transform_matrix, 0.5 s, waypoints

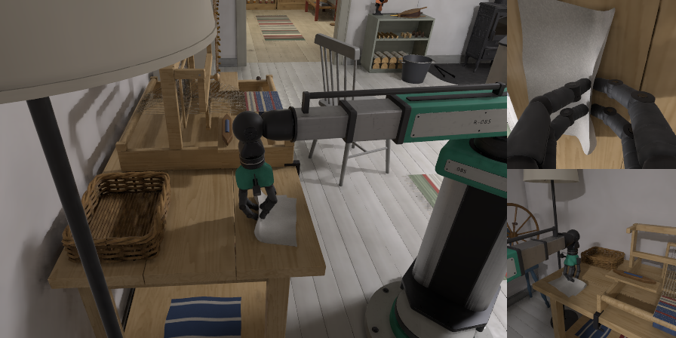R 553 -426 745, -8 7 -99, 73 -67 -11, 0, tips 18 -7 146, 18 9 145, -18 4 144, -18 -12 144. Camera 1138 65 1358, -64 -55 -54, -66 75 1
matrix: 0.676 0.733 -0.081 0.553 0.737 -0.672 0.072 -0.426 -0.001 -0.108 -0.994 0.745; gripper: 0.000; thumb: 0.018 -0.007 0.146; index: 0.018 0.009 0.145; middle: -0.018 0.004 0.144; ring: -0.018 -0.012 0.144

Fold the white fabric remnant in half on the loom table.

matrix: 0.512 0.854 -0.094 0.563 0.859 -0.509 0.056 -0.450 0.000 -0.109 -0.994 0.744; thumb: 0.018 0.003 0.141; index: 0.018 -0.006 0.139; middle: -0.018 -0.006 0.139; ring: -0.018 -0.004 0.141
